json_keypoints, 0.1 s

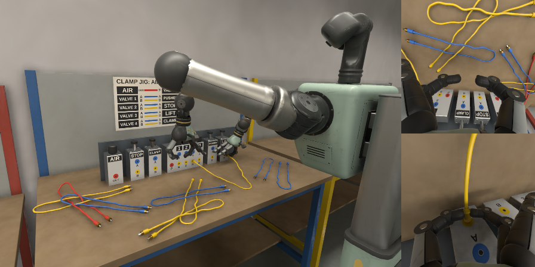R 722 -93 40, 19 34 -92, -10 94 33, 6, tips 0 -15 127, 23 102 130, 0 9 129, -23 100 131. L 473 371 192, 9 0 -100, -2 100 -1, 24, tips 0 22 128, 23 -102 129, 0 -20 130, -23 -102 129. Base. Camera -314 812 527, 80 -54 -25, -55 -83 4
{"right": {"points": [699.4, -134.0, 150.4, 723.0, -105.3, 35.5, 720.4, -80.5, 44.2], "thumb": [0.0, -14.7, 127.4], "index": [23.0, 102.3, 129.5], "middle": [0.0, 9.4, 129.5], "ring": [-23.0, 100.5, 131.0]}, "left": {"points": [463.2, 371.8, 311.2, 473.1, 393.2, 191.5, 473.8, 349.3, 191.7], "thumb": [0.0, 21.7, 128.5], "index": [23.0, -102.4, 129.5], "middle": [0.0, -19.9, 130.2], "ring": [-23.0, -102.4, 129.0]}, "base": [0.0, 0.0, 0.000]}

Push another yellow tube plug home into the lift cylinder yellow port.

{"right": {"points": [703.0, -134.7, 151.4, 726.7, -103.1, 37.6, 724.8, -84.3, 44.2], "thumb": [0.0, 2.2, 116.7], "index": [23.0, 103.8, 128.9], "middle": [0.0, -17.6, 108.3], "ring": [-23.0, 105.0, 126.4]}, "left": {"points": [463.7, 371.7, 311.0, 473.5, 393.4, 191.3, 474.3, 349.1, 191.5], "thumb": [0.0, 21.5, 128.5], "index": [23.0, -103.0, 128.8], "middle": [0.0, -20.1, 129.7], "ring": [-23.0, -103.3, 128.2]}, "base": [0.2, 0.0, 0.000]}
